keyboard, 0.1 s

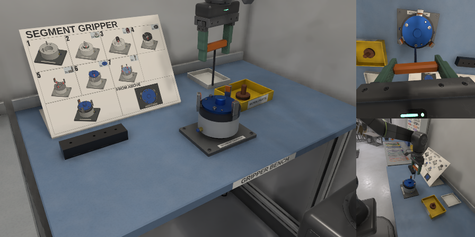R 95 230 721, 0 100 0, -73 0 -69, 79. Base. Camera 459, 1 51 86, 100 -1 0

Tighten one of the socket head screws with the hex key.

> x10
